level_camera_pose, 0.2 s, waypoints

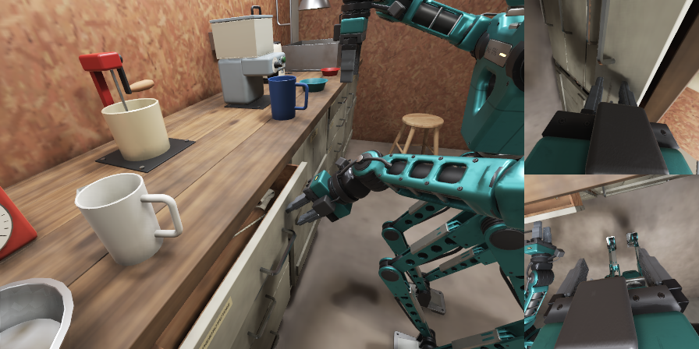R 221 124 680, 0 100 0, 43 0 90, 94. L 52 390 447, -65 70 31, -63 -72 30, 31. Camera 462, -4 52 85, 100 8 0
R555531420500600500543500590094 L513597362435570531437428530031

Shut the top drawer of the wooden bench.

L505597366433567532439426528032
